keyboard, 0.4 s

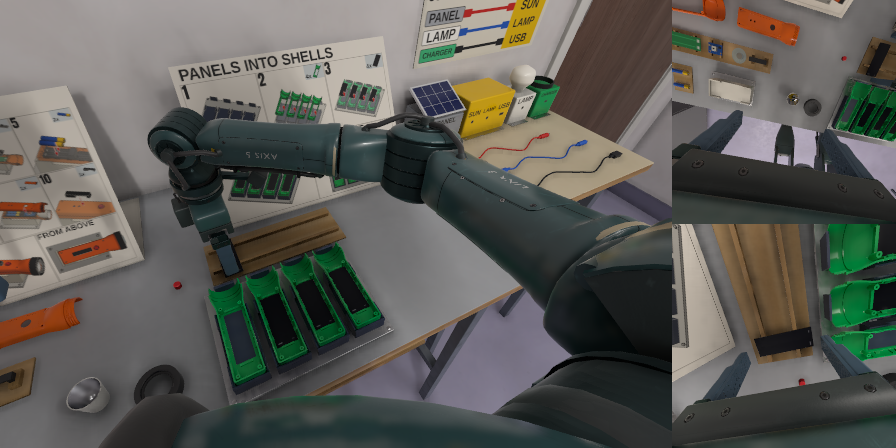R -197 430 368, 0 100 0, 47 -1 -88, 98. L -344 232 126, 0 100 0, 90 0 44, 110. Base. Head -26 46. Camera 476, 0 72 70, 100 0 0

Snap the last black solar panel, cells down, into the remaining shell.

R> f6 w1
